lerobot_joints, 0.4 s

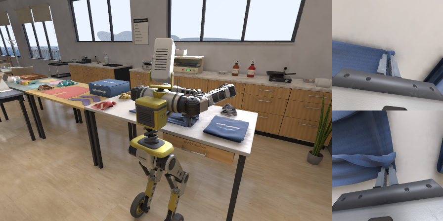R joints 103 29 -116 128 -94 68 93, 303 -83 837, 1 0 -100, 8 -100 0, 8. L joints 87 -7 -100 49 -86 81 60, 517 -60 837, 0 0 -100, 7 -100 0, 8. Torso joints 350. Base. Camera -812 -612 1448, 77 52 -37, 56 -83 1
{"right_j1.pos": 102.8, "right_j2.pos": 28.8, "right_j3.pos": -115.7, "right_j4.pos": 127.9, "right_j5.pos": -93.6, "right_j6.pos": 67.8, "right_j7.pos": 92.8, "right_grip.pos": 7, "left_j1.pos": 87.4, "left_j2.pos": -7.2, "left_j3.pos": -99.5, "left_j4.pos": 49.1, "left_j5.pos": -86.0, "left_j6.pos": 81.2, "left_j7.pos": 60.4, "left_grip.pos": 7, "t1.pos": 350.1, "forward.pos": 0.0, "left.pos": 0.0, "turn_left.pos": 0.0}

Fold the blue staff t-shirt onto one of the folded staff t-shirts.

{"right_j1.pos": 104.0, "right_j2.pos": 29.5, "right_j3.pos": -114.6, "right_j4.pos": 128.5, "right_j5.pos": -91.3, "right_j6.pos": 69.0, "right_j7.pos": 92.1, "right_grip.pos": 7, "left_j1.pos": 88.5, "left_j2.pos": -6.6, "left_j3.pos": -98.9, "left_j4.pos": 50.4, "left_j5.pos": -85.5, "left_j6.pos": 81.9, "left_j7.pos": 61.0, "left_grip.pos": 7, "t1.pos": 349.7, "forward.pos": 0.0, "left.pos": 0.0, "turn_left.pos": 0.0}
